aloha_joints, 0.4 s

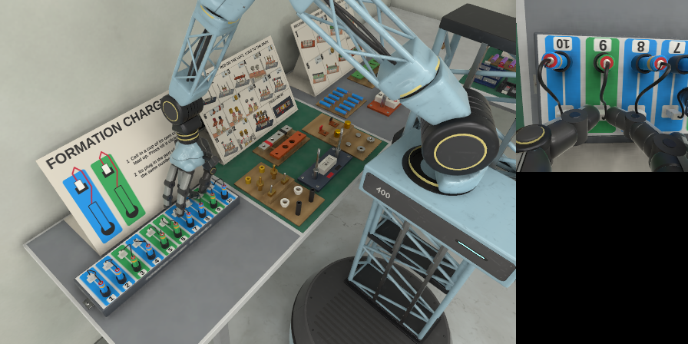R joints 57 47 -6 107 20 34 -85, 373 -513 59, 5 16 -99, 99 9 7, 5, tips 0 -15 175, 30 95 176, 0 14 178, -30 95 177. Torso joints 579. Base. Camera 779 184 915, -48 -52 -70, -74 67 1
[1.003, 0.822, -0.099, 1.873, 0.355, 0.600, -1.483, 0.04, 0.000, -0.015, 0.175, 0.030, 0.095, 0.176, 0.000, 0.014, 0.178, -0.030, 0.095, 0.177, 0.579, 0.000, 0.000, 0.000]

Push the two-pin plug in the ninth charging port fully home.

[1.003, 0.816, -0.099, 1.877, 0.353, 0.601, -1.484, 0.00, 0.000, 0.001, 0.168, 0.030, 0.094, 0.177, 0.000, -0.013, 0.166, -0.030, 0.095, 0.177, 0.579, 0.000, 0.000, 0.000]
